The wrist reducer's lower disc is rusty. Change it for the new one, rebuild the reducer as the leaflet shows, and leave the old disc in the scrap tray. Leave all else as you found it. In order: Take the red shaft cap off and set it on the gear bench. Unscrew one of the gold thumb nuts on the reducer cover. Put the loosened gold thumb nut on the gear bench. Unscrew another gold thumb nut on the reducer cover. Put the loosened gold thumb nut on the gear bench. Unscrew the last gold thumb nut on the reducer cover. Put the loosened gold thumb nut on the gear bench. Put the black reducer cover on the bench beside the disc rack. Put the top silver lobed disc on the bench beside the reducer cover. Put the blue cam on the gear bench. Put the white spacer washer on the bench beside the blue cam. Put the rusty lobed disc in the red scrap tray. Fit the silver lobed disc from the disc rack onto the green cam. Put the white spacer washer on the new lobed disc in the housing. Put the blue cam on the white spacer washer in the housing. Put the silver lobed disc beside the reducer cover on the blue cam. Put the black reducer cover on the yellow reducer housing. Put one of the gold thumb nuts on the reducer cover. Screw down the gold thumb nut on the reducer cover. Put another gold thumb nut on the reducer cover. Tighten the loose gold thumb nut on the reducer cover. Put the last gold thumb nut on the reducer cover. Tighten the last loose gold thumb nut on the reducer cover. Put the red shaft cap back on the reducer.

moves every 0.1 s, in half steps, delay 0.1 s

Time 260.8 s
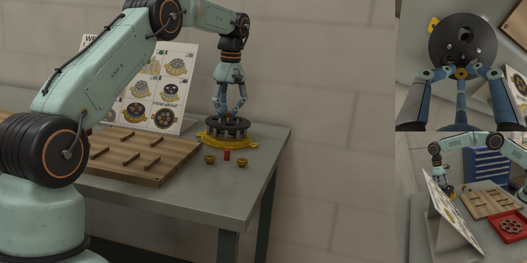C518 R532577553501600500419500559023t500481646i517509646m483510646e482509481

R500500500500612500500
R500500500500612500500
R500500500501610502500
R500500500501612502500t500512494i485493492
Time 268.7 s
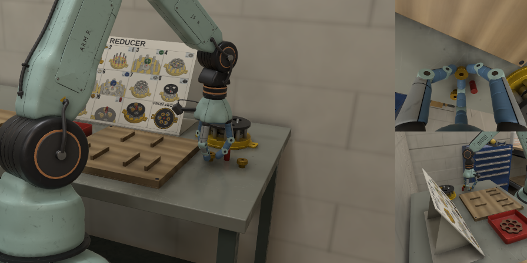C518 R519589499500600500544500590023t500481646i518510646m484510646e464479452

R513452529500450500500
R522460544500426500500t500509496i489494495m511493494
R527468552500408500500t500510496i487493494m513492493
R528472558500402500500t500512495i486492493m515491492
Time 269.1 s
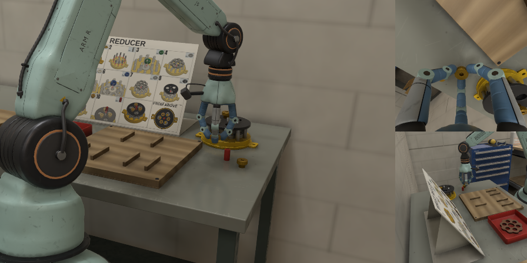C518 R524579510500600500484500599023t500481646i517510646m484510646e466481455

R526470559500402500500i485492492m515490491
R526472559500402500500t500512494
R529472560500400500500
R528472558502400499500
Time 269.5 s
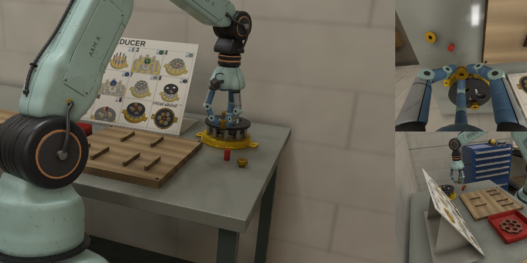C518 R529574521500600500428500569023t500482646i517510646m484510646e471486461

R528472558502400499500
R528472558500402500500
R528472558500402500500
R527478554502402499500
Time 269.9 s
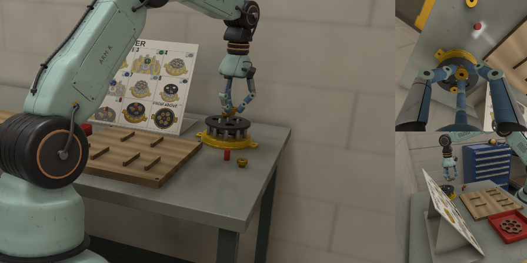C518 R536566535500600500400500491023t500482646i517510646m484510646e479495469

R523486547502408499500
R514510533502442499500
R508532520500474500500
R505538509500492500500
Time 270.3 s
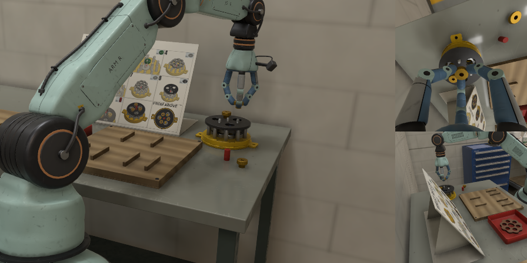C518 R539569541500600500410500456023t500482646i517510646m484510646e483503475

R502530501502498499500
R499516498
Ri486491493m515491492
Rt500508497i491494496m511494495
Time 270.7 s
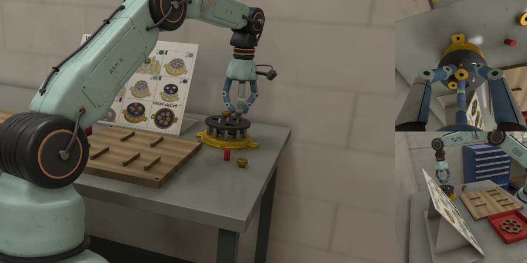C518 R539573542500600500411500455023t500482646i517510646m484510646e483504475

hold
R500500500i490494495
R500504500
R502506501
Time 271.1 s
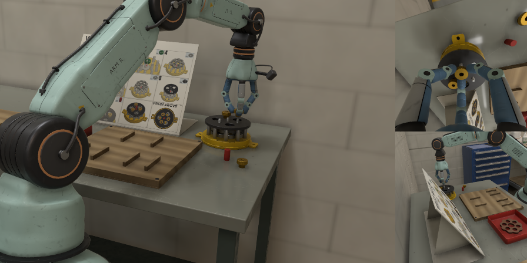C518 R539574542500600500411500455023t500481646i518510646m484510646e483504475

R502508501
R500510500
R500512500
R500512500
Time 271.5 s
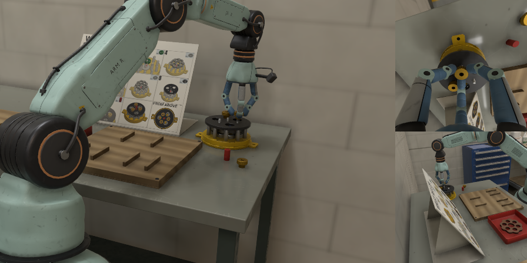C518 R540575542500600500411500455023t500481646i518510646m484510646e484504476

R500510500
R500510500
hold
R500500500t500510496i489493495m512492494
Rt500511495i488493494m513491493
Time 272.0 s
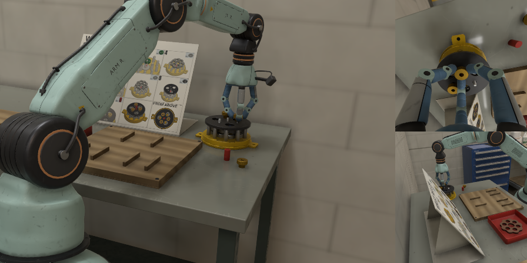C518 R540577542500600501411500455023t500481646i518510646m484510646e484504476

hold
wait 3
R501500498500548500500t500509496i489494495m511492494
R501500498500596500500t500508496i490494495m510493494
R501500498500614500500t500509496m511492494
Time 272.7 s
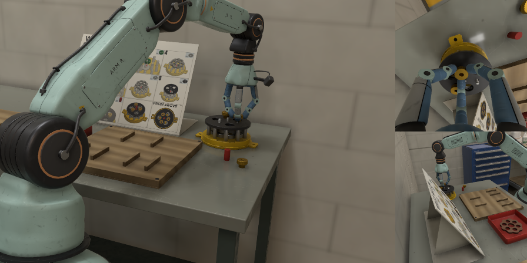C518 R540577542500600501401500489023t500481646i517510646m483510646e484504476

R501500498500614500500t500510495i488493494m513491493
R499500498500614500500t500512495i486492493m515490492
R499500498500616500500m516490491
R499500498501614502500
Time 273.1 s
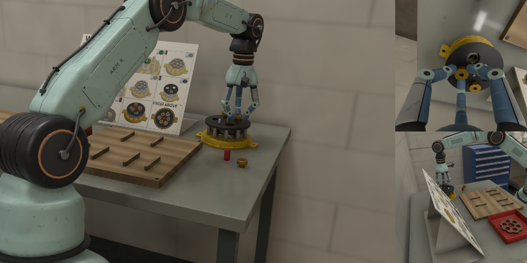C518 R540577542501600500427500568023t500482646i517510646m483510646e484504476

R499500498501618502500
R499500498500618500500
R499500498500614500500
R500500500500614500500
